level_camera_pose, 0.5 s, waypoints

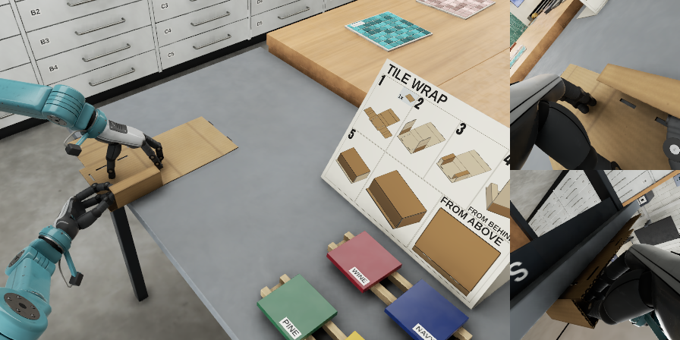R -310 749 738, 86 -22 45, -45 7 89, 0, tips 10 40 124, 21 49 125, 5 55 125. L -281 759 834, 4 100 1, -94 4 -33, 95, tips 16 8 123, 21 -102 125, 4 -101 125. Base. Camera 775, 0 68 74, 100 0 0
R423687435586478545455507589000t500500500i500500500m500500500 L430690458504600501406504467095t500500500i500500500m500500500 B500500500

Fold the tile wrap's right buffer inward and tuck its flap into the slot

R422690436587478545456508589000t509537480i498478487m499488494 L430692458504600501406505467091t504496501m500499500
